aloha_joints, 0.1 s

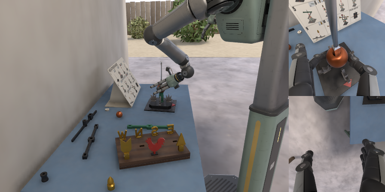R joints 134 61 -130 115 -82 17 97, 460 -372 433, 0 0 -100, 76 65 0, 126, tips 0 -75 145, 23 74 147, 0 74 147, -23 74 147. L joints 65 13 -121 94 -52 -80 -100, 529 75 130, 79 14 -60, 10 -99 -10, 48, tips 0 34 145, 23 -87 141, 0 -32 146, -23 -85 143. Torso joints 882. Base. Camera -440 1050 609, 71 -60 -36, -65 -76 -2
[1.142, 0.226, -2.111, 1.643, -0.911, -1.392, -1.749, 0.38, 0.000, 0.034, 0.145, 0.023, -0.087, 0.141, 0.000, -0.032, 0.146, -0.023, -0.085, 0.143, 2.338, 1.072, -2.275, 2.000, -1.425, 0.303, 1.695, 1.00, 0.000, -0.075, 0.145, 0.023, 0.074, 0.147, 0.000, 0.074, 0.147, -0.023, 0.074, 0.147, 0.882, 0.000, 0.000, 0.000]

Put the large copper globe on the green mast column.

[1.143, 0.225, -2.112, 1.643, -0.910, -1.391, -1.748, 0.27, 0.000, 0.028, 0.144, 0.023, -0.089, 0.140, 0.000, -0.023, 0.145, -0.023, -0.086, 0.142, 2.339, 1.072, -2.275, 2.000, -1.425, 0.303, 1.694, 1.00, 0.000, -0.075, 0.145, 0.023, 0.074, 0.147, 0.000, 0.074, 0.147, -0.023, 0.074, 0.147, 0.882, 0.000, 0.000, 0.000]
